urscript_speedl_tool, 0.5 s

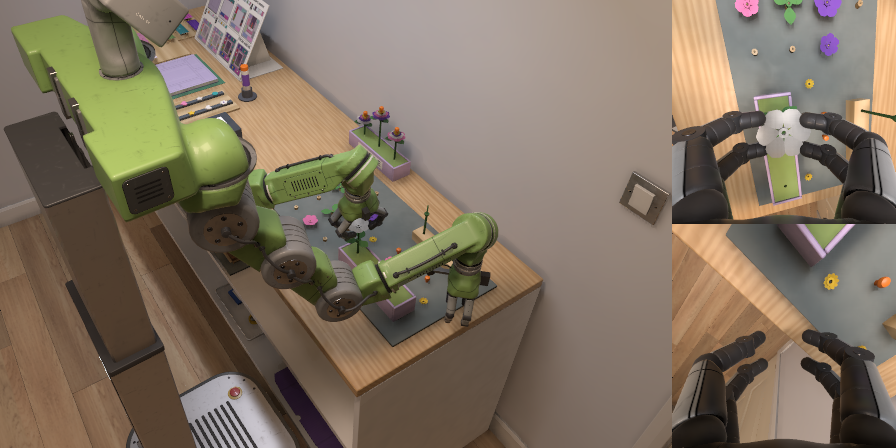R 284 1095 858, 0 100 0, 19 0 98, 40, tips 18 -28 147, 18 28 146, -18 28 147, -18 -28 146. L 61 1035 1070, 5 97 25, 90 -16 42, 33, tips 18 22 130, 18 -26 131, -18 -23 130, -18 25 131. Base. Camera 1180, 0 69 72, 100 0 0

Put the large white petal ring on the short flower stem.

speedl(in_tool([0.000, 0.000, 0.000, 0.00, 0.00, 0.00]), a=5) # right
rq_move(174) # right
set_thumb([0.000, 0.000, 0.000]) # right
set_index([0.000, 0.000, 0.000]) # right
set_middle([0.000, 0.000, 0.000]) # right
set_ring([0.000, 0.000, 0.000]) # right
speedl(in_tool([-0.008, -0.003, 0.014, 0.00, 0.00, 0.00]), a=5) # left
rq_move(197) # left
set_thumb([0.000, 0.000, 0.000]) # left
set_index([0.000, 0.000, 0.000]) # left
set_middle([0.000, 0.000, 0.000]) # left
set_ring([0.000, 0.000, 0.000]) # left
set_base([0.000, 0.000, 0.000])
